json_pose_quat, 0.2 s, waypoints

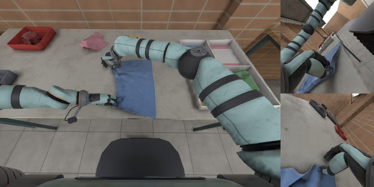R 593 187 16, 4 13 -99, 32 94 14, 27, tips 13 20 105, 18 59 105, 3 59 105. L 354 128 22, 9 -40 -91, -20 89 -41, 0, tips 12 -36 102, 18 -44 104, 4 -45 104. Base. Head 0 49. Camera 193 2 446, 46 0 -89, 0 -100 0
{"right": {"position": [0.593, 0.187, 0.016], "rotation": [0.011, 0.166, 0.984, 0.069], "gripper": 0.027, "thumb": [0.013, 0.020, 0.105], "index": [0.018, 0.059, 0.105], "middle": [0.003, 0.059, 0.105]}, "left": {"position": [0.354, 0.128, 0.022], "rotation": [0.021, -0.106, 0.972, -0.208], "gripper": 0.000, "thumb": [0.012, -0.036, 0.102], "index": [0.018, -0.044, 0.104], "middle": [0.004, -0.045, 0.104]}, "base": [0.000, 0.000, 0.000], "head": [0.000, 0.849]}

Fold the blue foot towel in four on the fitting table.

{"right": {"position": [0.596, 0.188, 0.014], "rotation": [0.012, 0.167, 0.983, 0.070], "thumb": [0.012, 0.019, 0.105]}, "left": {"position": [0.355, 0.128, 0.022], "thumb": [0.015, -0.050, 0.097], "index": [0.017, -0.035, 0.101], "middle": [0.004, -0.040, 0.102]}}
